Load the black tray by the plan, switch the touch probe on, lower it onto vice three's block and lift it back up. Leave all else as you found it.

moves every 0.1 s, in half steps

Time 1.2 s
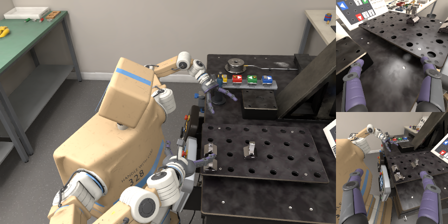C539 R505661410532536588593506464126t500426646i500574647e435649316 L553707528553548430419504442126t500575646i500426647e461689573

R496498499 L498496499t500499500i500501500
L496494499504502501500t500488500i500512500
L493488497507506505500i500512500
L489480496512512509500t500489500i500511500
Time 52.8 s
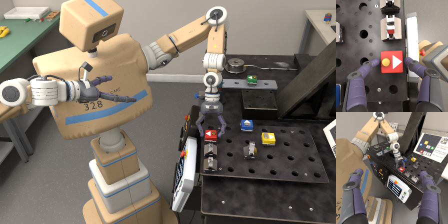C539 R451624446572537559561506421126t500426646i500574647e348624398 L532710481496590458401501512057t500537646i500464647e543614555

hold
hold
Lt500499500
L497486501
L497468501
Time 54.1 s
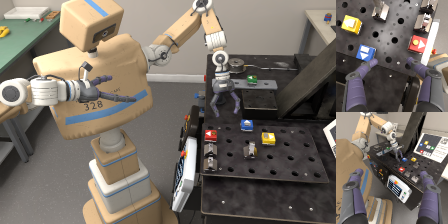C539 R451624446572536559561506421126t500426646i500574647e348624398 L552694500512590458403502475066t500541646i500459647e531609577

L571484593503462499500
L566486595503462499500
L562488598503462499500
L559492601503460499500
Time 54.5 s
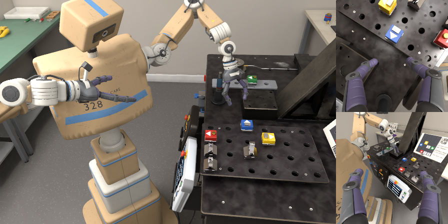C539 R451624446572536559561506421126t500426646i500574647e348624398 L567692519522591464413502451066t500541646i500459647e521606585

L553494599501460498500
L552494602500458500500
L548496601500460500500
L546498602503460499500
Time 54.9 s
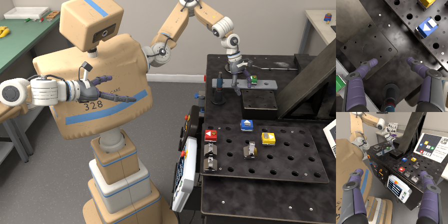C539 R451624446572537559561506421126t500426646i500574647e348624398 L577692537530591470428501430066t500541646i500459647e515605590

L543500603503460499500
L539502602500460500500
L540504604500458500500
L540506604501460498500
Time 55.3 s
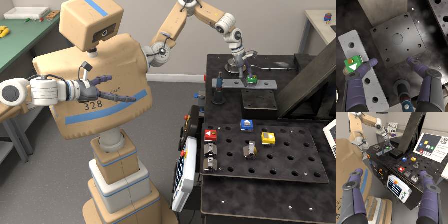C539 R451624446572537558561506421126t500426646i500574647e348624398 L588693562538591481455500411066t500541646i500459647e513606592

L541506602501462498500
L540506600500464500500
L537506592502466501500
L530504576503472499500
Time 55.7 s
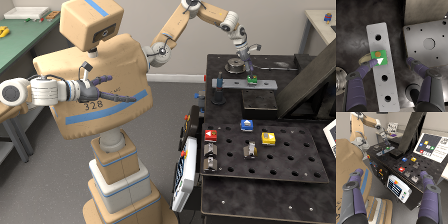C539 R451624446572537558561506421126t500426646i500574647e348624398 L597695582541591491478500402066t500541646i500459647e515609592

L524502559503478499500
L517500543501486498500
L509500525501490498500
L502498512
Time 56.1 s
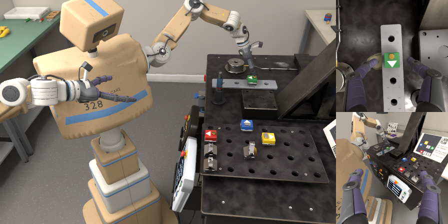C539 R451624446572537558561506421126t500426646i500574647e348624398 L601696590542591495488500401066t500541646i500459647e518612592

hold
hold
L496514500500502500500
L496532500
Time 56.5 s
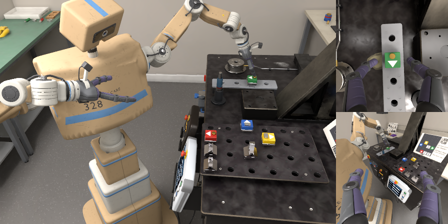C539 R451624446572537558561506421126t500426646i500574647e348624398 L601697590542591496488501401066t500541646i500459647e518612592

L498544499
L498544499498500499500
L496536500
L496526500
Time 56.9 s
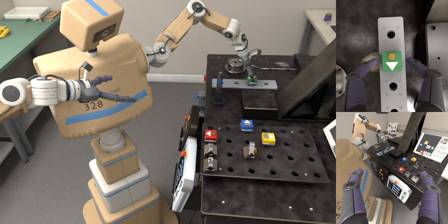C539 R451624446572537558561506421126t500426646i500574647e348624398 L601707590542591494487500401066t500541646i500459647e520617593

L496516500
L497508501e503512503
L497502501e501508503
Le502506501
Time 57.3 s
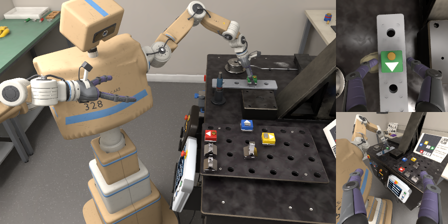C539 R451624446572537558561506421126t500426646i500574647e348624398 L601709589542591494487500401066t500541646i500459647e521619594

hold
hold
Lt500494500i500506500
Lt500488500i500512500
Lt500488500i500512500
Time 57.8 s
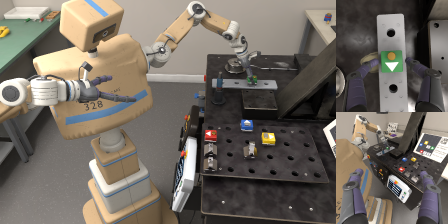C539 R451624446572537558561506421126t500426646i500574647e348624398 L601709589542591494487500401057t500536646i500463647e521619594

Lt500498500i500503500
Lt500491498i500514497
Lt500483495i500525492
L497494501t500476492i500534487
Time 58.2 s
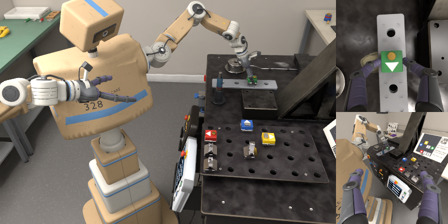C539 R451624446572537558561506421126t500426646i500574647e348624398 L601709590542591494487500401043t500530646i500470646e521619594

L497478501t500479493i500530489
L497460501i500529490
L496446500t500481495i500527491
L494438498t500482495i500526491
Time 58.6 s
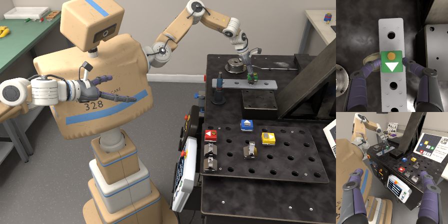C539 R451624446572537558561506421126t500426646i500574647e348624398 L601703590542591495487500401042t500529645i500471646e519616593

L495438496500492500500i500525492
L492442493500482500500t500483495
L485446479500474500500t500484496i500524493
L478442463500466500500i500523493
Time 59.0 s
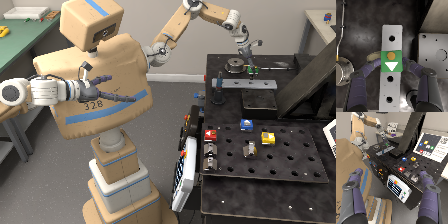C539 R451624446572537558561506421126t500426646i500574647e348624398 L600694588542591498495500400042t500529646i500471646e517609591

L471444448500462500500e495470485
L467446437500462500500t500485496
L463446431500462500500i500522494
L463448431500462500500t500486496i500521494
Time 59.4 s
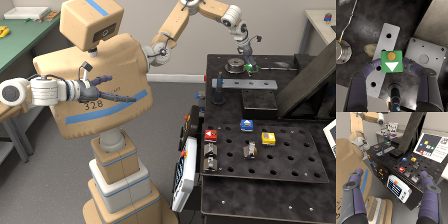C539 R451624446572537558561506421126t500426646i500574647e348624398 L594683577541591509522500402042t500529646i500470646e516602587

L464450434500462500500
L467450437499462502500i500520494
L470456450499466502500
L476464458498472499500
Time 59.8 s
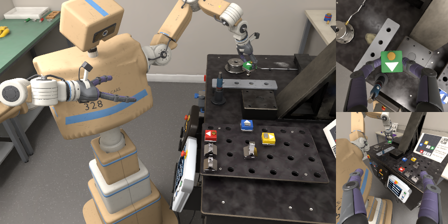C539 R451624446572537558561506421126t500426646i500574647e348624398 L587673564537590521549501413043t500529646i500470647e518595578

L481472471498478499500
L488478482499484502500
L493486491
L495492496500498500500
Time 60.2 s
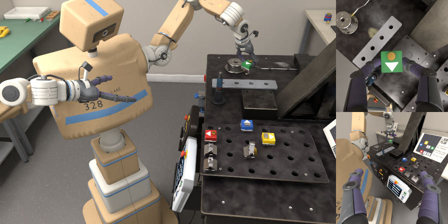C539 R451624446572537558561506421126t500426646i500574647e348624398 L585669559534591525559500419043t500529646i500470647e519593573

L496494500
hold
hold
B504498498
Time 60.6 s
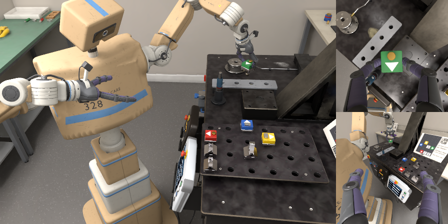C539 R451624446572537558561506421126t500426646i500574647e348624398 L585669559534591525559500419043t500529646i500470647e519593573

B510493494
B517488490
B524484486
B531479482
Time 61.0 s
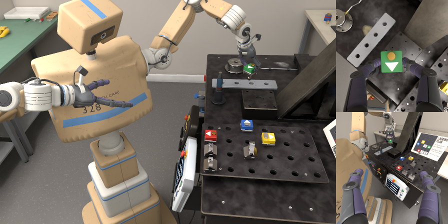C539 R449624440574537557559506420126t500426646i500574647e344624392 L585669550534591524557500418043t500529646i500470647e520592562

B536475478
B541472475
B544470473
B547468472
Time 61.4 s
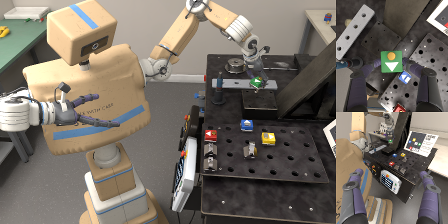C539 R443624418577537552554506416126t500426646i500574647e335624377 L586669519536591522552500415043t500529646i500470647e522592535

B548467471
B548466471
B546467472
B546468473
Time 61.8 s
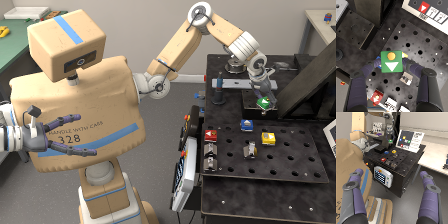C539 R432624390582537545546506411126t500426646i500574647e322624361 L584669477538591519544500410043t500529646i500470647e522593502

B541472475
B537475477
B531479481
B526483485
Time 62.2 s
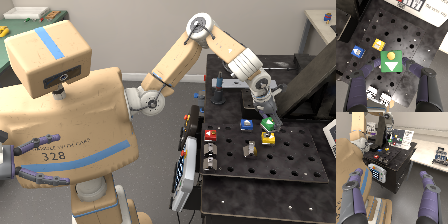C539 R424624372584537540540506409126t500426646i500574647e311624348 L581669450539591517538500408043t500529646i500470647e520593477

B518488490
B511493494
hold
hold
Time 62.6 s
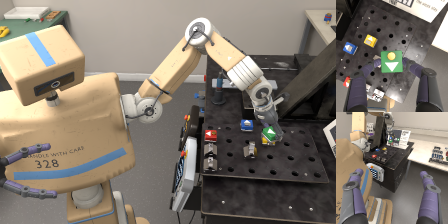C539 R420624363585536538538506408126t500426646i500574647e308624344 L578669437539591516536500407043t500529646i500470647e519593469

hold
hold
hold
hold
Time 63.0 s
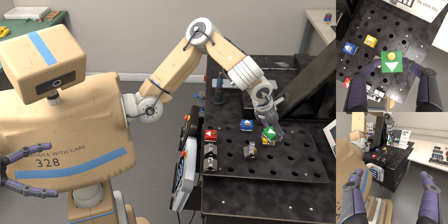C539 R420624364585537538538506408126t500426646i500574647e308624344 L579669438539591515536500407043t500529646i500470647e519593468

hold
hold
L482500502500494500500
L467508498500488500500
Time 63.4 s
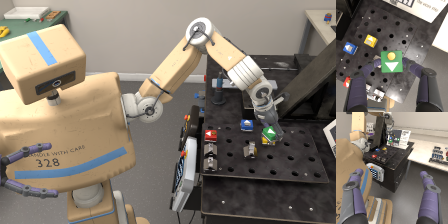C539 R420624364585537538538506408126t500426646i500574647e308624344 L578669438539591516537500407043t500529646i500470647e519593468

R496498500 L452514496500480500500
L444518495500474500500e492484476
L439524495500468500500e496484466
L441528496500464500500e505492465
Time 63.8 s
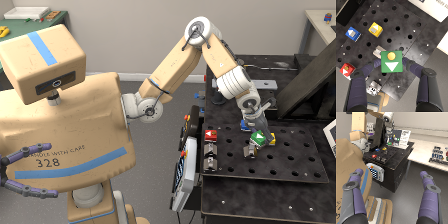C539 R420624364585537538538506408126t500426646i500574647e308624344 L569674437537590522550500414043t500529646i500470647e518590465

L450532495499464502500e516504465
L458534496499462502500e519508462
L467532496500462500500e517504457
L474532496500462500500e513502451
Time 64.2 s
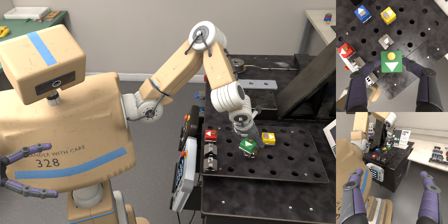C539 R420624364585537538538506408126t500426646i500574647e308624344 L559682436529591531573500432043t500529646i500470647e522591457

L484532496500462500500e516508455
L494532498498462499500e522518461
L504530500498464499500
L513528499498464499500
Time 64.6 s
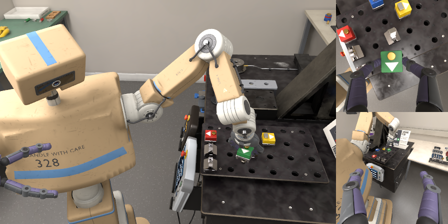C539 R420624364585537537538506408126t500426646i500574647e308624344 L557689435521591537587500451043t500529646i500470647e526595449

L520526499500464500500
L524522499500466500500
L528516500500470500500
L527510502498476499500
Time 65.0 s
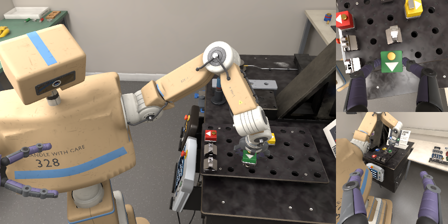C539 R420624364585537537538506408126t500426646i500574647e308624344 L563696435509591541597501477043t500529646i500470647e530601443

L523506503499482497500
L514502501501488498500
L506498500501494498500
hold
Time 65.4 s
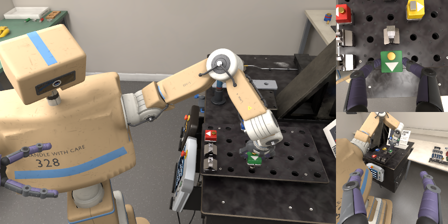C539 R420624364585537537538506408126t500426646i500574647e308624344 L567698435505590542599500487043t500529646i500470647e532604440

hold
hold
L497500501
L497508501
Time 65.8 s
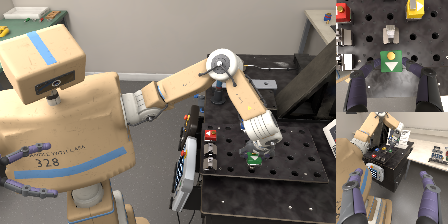C539 R420624364585537538538506408126t500426646i500574647e308624344 L567698435506591542599500487043t500529646i500470647e532604440

L497518501
L497524501
L497528501
L497530501497500501500
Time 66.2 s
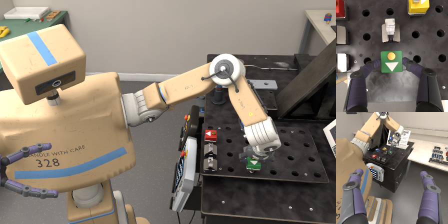C539 R420624364585537538538506408126t500426646i500574647e308624344 L567704435506590542599500487043t500529646i500470647e534607439

L497526501
L497518503
L497508501
L496502500
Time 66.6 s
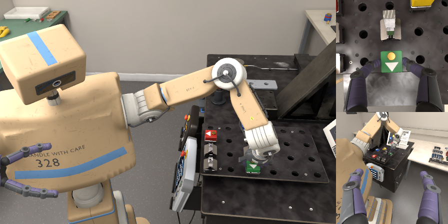C539 R420624364585537538538506408126t500426646i500574647e308624344 L567709435505591541599500487042t500529646i500470647e536611439

hold
L497498501
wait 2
L497500501t500490497i500515496
Lt500497499i500505499
Lt500501500i500499500
Lt500503500i500497500
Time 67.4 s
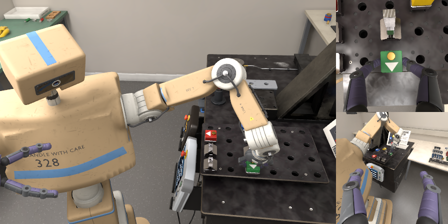C539 R420624364585537538538506408126t500426646i500574647e308624344 L567709435505591541599500487045t500530646i500469646e536611439

Lt500505500i500495500
Lt500512500i500489500
Lt500510500i500491500
Li500494500
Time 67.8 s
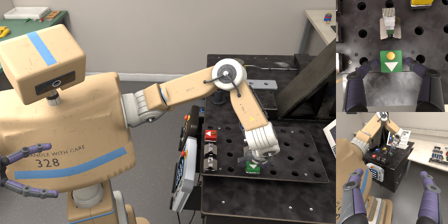C539 R420624364585537538538506408126t500426646i500574647e308624344 L567710435505591541599500487063t500540646i500460647e536611439

L497496503t500502500i500499500
hold
L497492503
L497478503
L497458501501502498500
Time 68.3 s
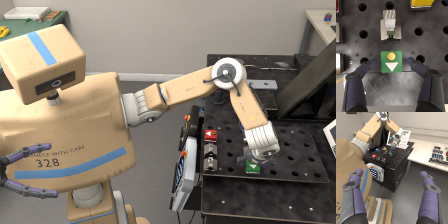C539 R420624364585537538538506408126t500426646i500574647e308624344 L567708435505591541599500487066t500542646i500459647e536610439

L500438504503506497500
L504426512506512496500
L519418529509520495500
L534418546512526492500
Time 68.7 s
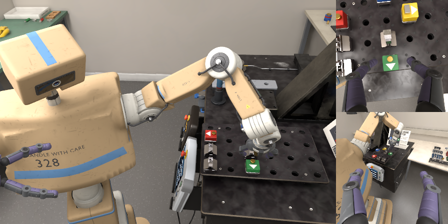C539 R420624364585536538538506408126t500426646i500574647e308624344 L569694437511589543598498479066t500542646i500459647e531602441

L538428551514528491500
L534438546512524492500
L525450536509520493500
L515464523507514494500
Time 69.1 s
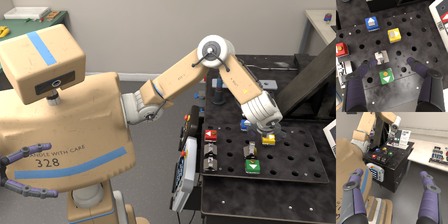C539 R420624364585537538538506408126t500426646i500574647e308624344 L577682446524585547592495462066t500542646i500459647e526595446

L506478513504508495500
hold
hold
hold
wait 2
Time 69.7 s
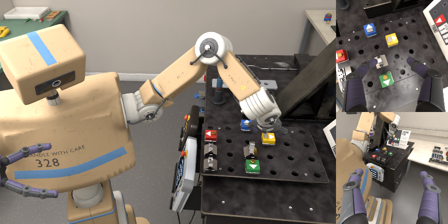C539 R420624364585537538538506408126t500426646i500574647e308624344 L578679448527584547591494458066t500542646i500459647e524593446

L496498500
hold
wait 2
B498500504
B493499515
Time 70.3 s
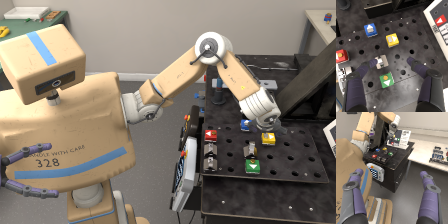C539 R420624364585537538539506408126t500426646i500574647e308624344 L578680449527584548591494459066t500542646i500459647e524593447

B485498531
B478497546
B472496559
B467495568
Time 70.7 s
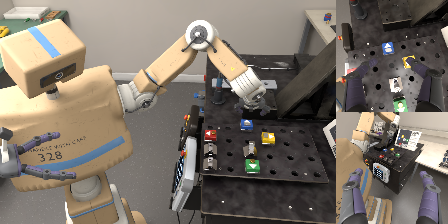C539 R426624377579537550551506414126t500426646i500574647e316624341 L570680483520584551596494472066t500542646i500459647e518593470

B465495571
B465495571
B468496565
B473496557
